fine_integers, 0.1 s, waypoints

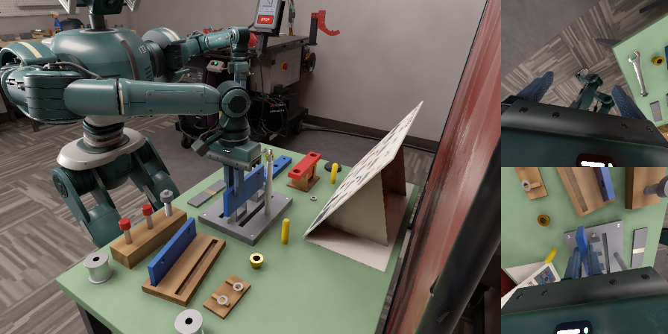R 549 -91 133, 0 0 -100, -100 0 0, 12. L 211 430 181, 0 0 -100, 71 -71 0, 110. Base. Camera 897 -572 522, -47 74 -49, 84 54 1
54908,-9069,13350,22242,-22173,-35,1179,21050,42963,18130,28986,12028,20,11000,0,0,0

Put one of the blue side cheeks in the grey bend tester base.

55545,-5246,12968,22449,-22042,-13,0,21066,42965,18157,29100,11834,-17,11000,-46,-19,0
